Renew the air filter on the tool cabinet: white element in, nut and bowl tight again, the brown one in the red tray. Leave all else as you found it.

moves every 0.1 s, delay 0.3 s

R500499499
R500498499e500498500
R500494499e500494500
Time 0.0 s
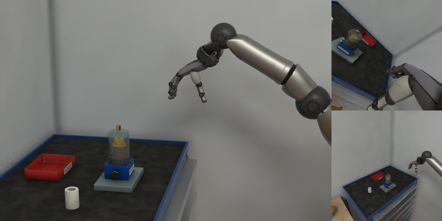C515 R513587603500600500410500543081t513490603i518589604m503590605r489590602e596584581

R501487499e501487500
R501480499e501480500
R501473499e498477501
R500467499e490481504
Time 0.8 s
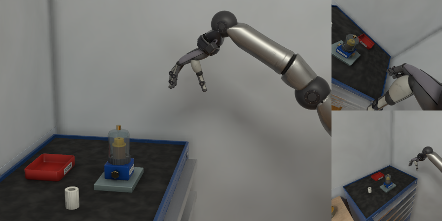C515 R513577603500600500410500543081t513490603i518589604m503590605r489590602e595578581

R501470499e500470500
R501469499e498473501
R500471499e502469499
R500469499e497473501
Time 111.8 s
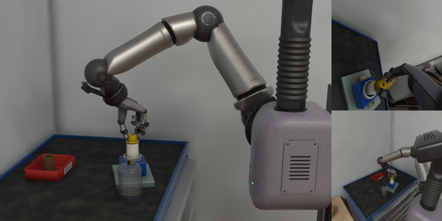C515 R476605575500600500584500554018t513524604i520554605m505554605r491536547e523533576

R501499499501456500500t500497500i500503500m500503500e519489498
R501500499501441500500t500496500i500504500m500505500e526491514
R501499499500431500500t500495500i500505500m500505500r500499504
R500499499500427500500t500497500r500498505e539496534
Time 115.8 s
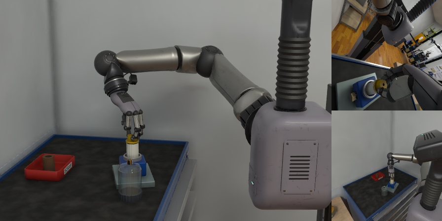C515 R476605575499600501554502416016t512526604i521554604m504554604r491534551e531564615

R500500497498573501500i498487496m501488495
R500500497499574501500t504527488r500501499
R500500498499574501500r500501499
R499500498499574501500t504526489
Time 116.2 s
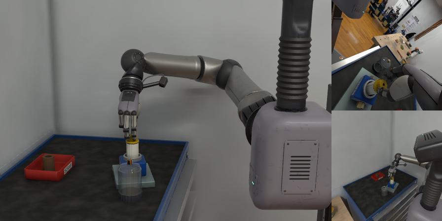C515 R476605575500600502469502405017t513525604i520554605m505554604r491535548e548580625

R499500498499574501500t505525489i498488496m500488495
R499499498500574502500t505524490m500489495
R499499498500574502500i498489496e479462493
R499499499501574502500
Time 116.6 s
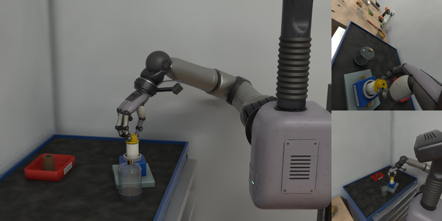C515 R477605575501600501415501447017t512525604i520554605m505555605r491536547e552588626

R499500499501574501500
R499500499501574501500
R499499499501575501500t506526489i497487496m499488495
R499499499502574501500e457441455
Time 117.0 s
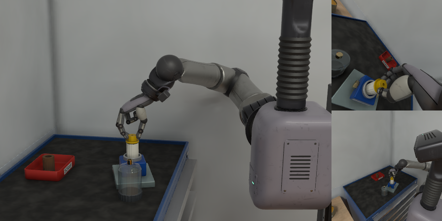C515 R477605575501600500403501524017t512525604i520554605m506555605r491536547e548579625

R499500499502574500500t506527488i498487495m499487495e464439447
R500500499502574499500i498486495e473437438
R500500500502575499500e480439431
R500499500502575500500t504528488e484446427
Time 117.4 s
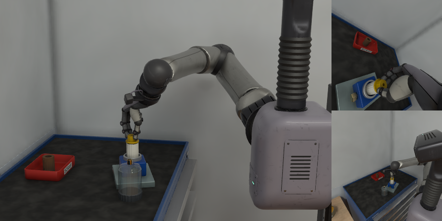C515 R476605575500600498449502586017t513526604i519555605m505555604r491536547e535560615

R500499500502575500500e485456426
R500499500502575500500t502529487i498485495e485467427
R500498500501561501500e487479441
R500498500501539501500
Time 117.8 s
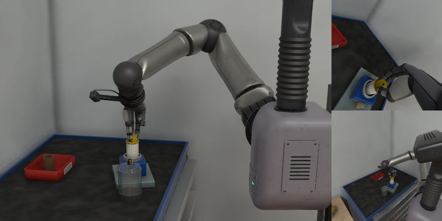C515 R476605575500600499525501597016t516525604i519555605m504554604r491536547e528541596

Rt501528487
hold
Rt501527488i499486495m500489495
hold
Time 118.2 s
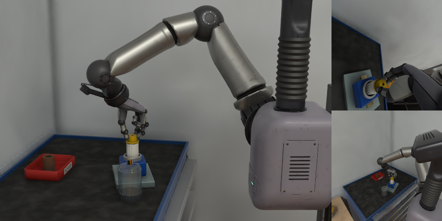C515 R476605575500600500581500559016t515525604i519555605m504554605r491536547e524533577

Rt502525489i499487495m500490495
Rt501513496i499494498m501495498
R501499499500498499500t501500500i499500500m501500500e500498493
R501499499500491499500t500499500i499502500m500502500e503494487
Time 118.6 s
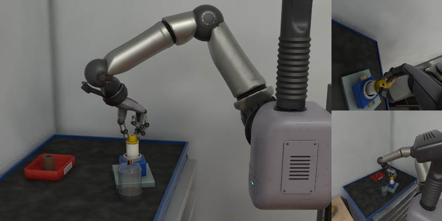C515 R476605575499600500584501554016t514525604i520554605m504554605r491536547e524532575

R501499499500480500500t500498500i499503500m499503500
R500499499500463500500t500497500i500504500m499504500
R501499499500446500500t500495499i500505500m500506500r500499502e523491508
R501499499501434500500t499494500i501503500m501504500r500499504e531492520
R501499499501427500500t499497500r500499504
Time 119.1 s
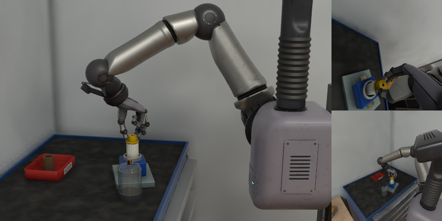C515 R476605575499600500580500560021t514522604i519556605m504556605r491536547e524531573

R501499498501427500500r500499505e540499538
R501499498501429499500r500499504e535517563
R500499497501430499500m501500500r500499504e527545589
R499500498500430500500i500501500e522574603
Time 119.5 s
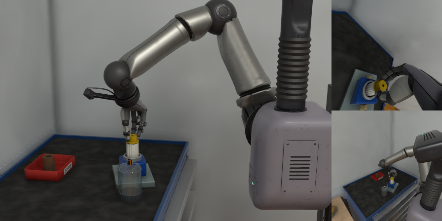C515 R476605575499600500529500596031t514517604i520560605m504561605r491535550e533528577

R498499499500429501500t499500500e522598600
R499499499500428502500e521616584
R500499498500426502500e520622562
R500499498500425501500
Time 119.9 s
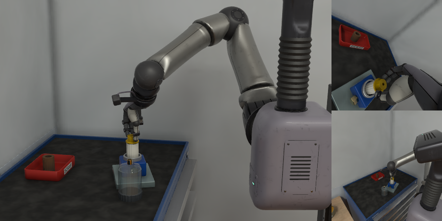C515 R477605575502600500453501588031t513517604i520561605m505561605r491533555e543538601

R500500500501425501500
R500500502501425501500
R500500501500424502500
R500499500500423501500
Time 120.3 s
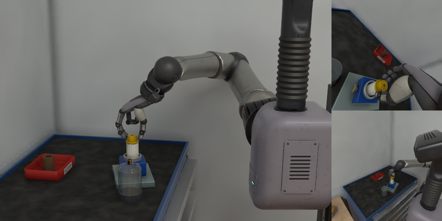C515 R476605574501600499404501528032t513517604i520561605m505561605r491533555e549573624

R499499500499423501500e492486499
R499498500499424501500e479472495
R498498498499424501500
R498498497498423501500
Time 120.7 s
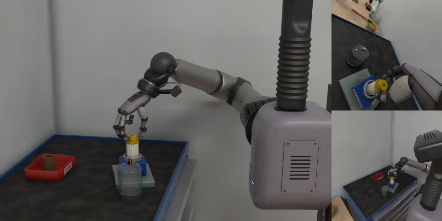C515 R477605575502600501414502449032t512517604i520561605m505561605r491533555e552588626

R499498497498423501500
R499498497498423500500
R500499497498423500500
R500499497499423500500
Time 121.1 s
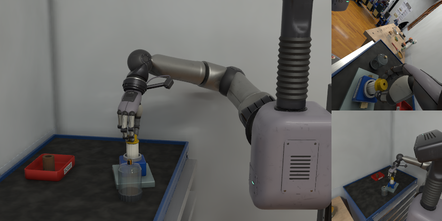C515 R477605576501600502478502402032t512517604i520561605m505561605r491533555e545578624

R500499498499427499500t500501500
R500499498500439499500t501511498i499496499m500496499r500500499
R500499498500455499500t500505500i500496500m500496500r500501500e478487479
R500499499500474500500i500491501m500496501
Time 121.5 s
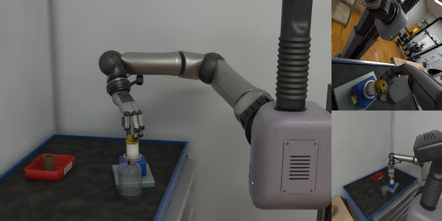C515 R476605575499600501566501425032t512517604i520561605m505561605r491533555e526566613

R501499499t499496501i500498501m500497501r500500501e496490492
Ri500496500m500496500e500491495
R501499499500503500500t500503499m500498499
R500499499500512500500t502519495i499490497m499492497r500500498
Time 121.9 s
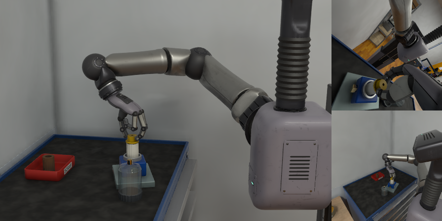C515 R476605575500600500593500463022t513522604i520556606m505557605r491534555e521562608

R500499499500525500500t503532487i498484494m499487493
R500499500500543500500t504534484i497481492m499484492r500500497
R501499499500558501500t504533484i497480492m500484492
R501499499500567501500m500483492r500500498
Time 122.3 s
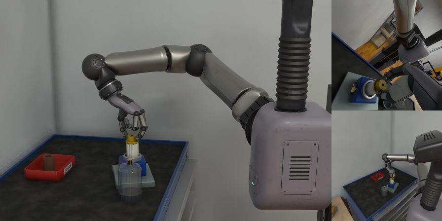C515 R476605575500600500592500462020t513522604i520554605m505555605r491534555e521561608

R501499499500571500500t506532485r500500498e547525532
R500500499499573500500t508530486i495485494m498483492r500500498
R500500498499573500500t510527489i495488495m497486494r500500498
R500500498499573501500t511522492i495490497m497489496r500500498e544552524
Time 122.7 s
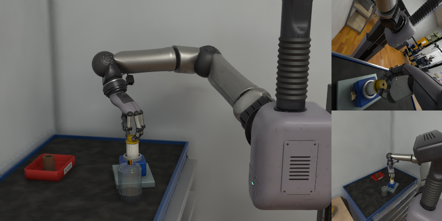C515 R476605575499600501560502420016t509525603i523552605m507555605r491534553e530563614

R500500498499573501500t511519494i496491497m498490497r500501498
R499500499499574501500t510517494i497491497r500501498
R500499498499574501500t508516495m499491497r500501498
R500500498499574502500t506516495
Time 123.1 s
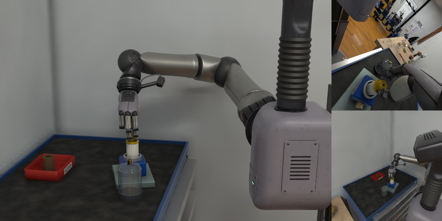C515 R476605575500600502486502401016t509525604i521552605m506554605r491534550e544574623

R501499498499574502500t504518494i498489496r500501499
R501499498500574502500t504521493i498488496m500491496
R501499498500574502500t504523491i498486495m501490495r500501499
R500499498501574502500t504526490i497485495m501489495e473454490
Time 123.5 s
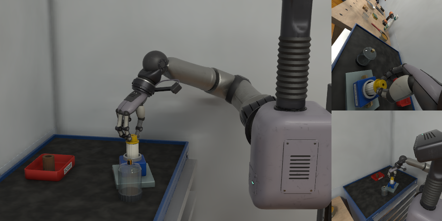C515 R476605575501600501420502441017t514524604i520553605m504553605r491535548e552587626

R500499498501574502500
R500499498501574502500t505525490i497485494
R500499498501574502500t505524491e457436465
R500499498502574501500t505522492i498486495m499489495
